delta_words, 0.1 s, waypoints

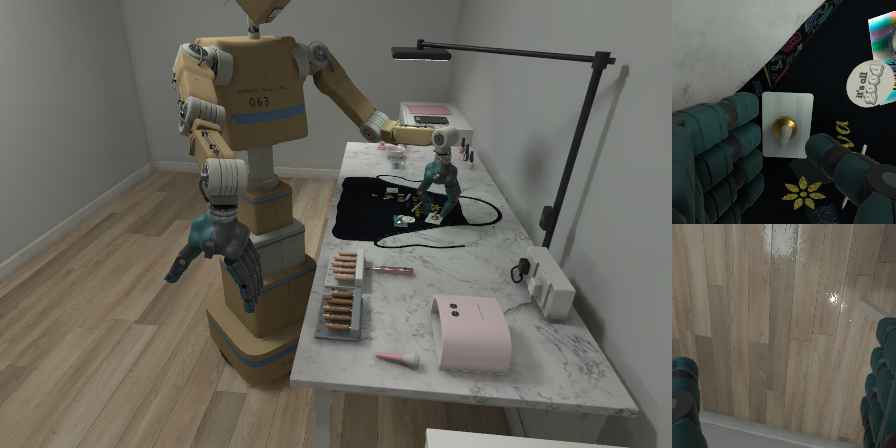R -265 562 764, -21 98 4, 98 21 -5, 156, tips 0 -96 181, 43 93 184, 14 93 184, -14 93 184, -43 93 184. L 398 678 1436, 2 100 -1, -92 2 40, 41, tips 0 34 180, 43 -33 183, 14 -33 183, -14 -33 183, -43 -33 183. Camera 1487, 1 47 88, 100 -2 0

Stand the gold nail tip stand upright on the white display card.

R right 0 tipaway 0t500500500i500500500m500500500r500500500l500500500 L up 68 away 2 tipaway 0 open 45t500526500i500477500m500477500r500477500l500477500
